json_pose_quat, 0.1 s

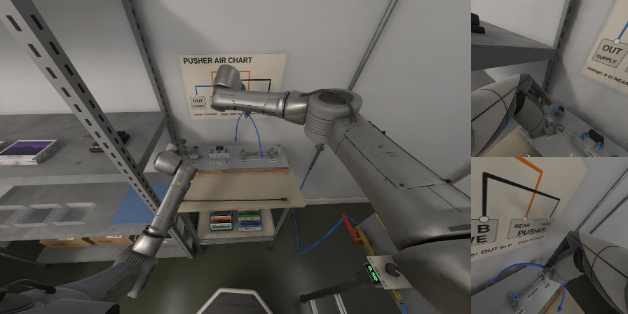R 812 -17 295, 17 -2 -99, 58 -81 11, 0, tips 17 43 135, 18 56 136, 7 49 67, -11 46 60. L 714 275 147, 66 -39 -64, -53 -85 -4, 24, tips 14 -22 134, 16 -79 136, 7 -47 80, -11 -44 71. Base. Head 3 44. Camera 139 6 668, 71 4 -70, 5 -100 0
{"right": {"position": [0.812, -0.017, 0.295], "rotation": [0.035, 0.947, 0.309, 0.078], "gripper": 0.000, "thumb": [0.017, 0.043, 0.135], "index": [0.018, 0.056, 0.136], "middle": [0.007, 0.049, 0.067], "ring": [-0.011, 0.046, 0.060]}, "left": {"position": [0.714, 0.275, 0.147], "rotation": [0.101, 0.868, -0.258, 0.411], "gripper": 0.024, "thumb": [0.014, -0.022, 0.134], "index": [0.016, -0.079, 0.136], "middle": [0.007, -0.047, 0.080], "ring": [-0.011, -0.044, 0.071]}, "base": [0.000, 0.000, 0.000], "head": [0.054, 0.769]}

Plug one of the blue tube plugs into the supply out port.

{"right": {"position": [0.803, -0.012, 0.316], "rotation": [0.046, 0.937, 0.338, 0.074], "thumb": [0.019, 0.057, 0.130], "index": [0.020, 0.043, 0.132], "middle": [0.007, 0.048, 0.068]}, "left": {"position": [0.704, 0.272, 0.152], "rotation": [0.094, 0.870, -0.261, 0.408], "thumb": [0.014, -0.023, 0.134]}}
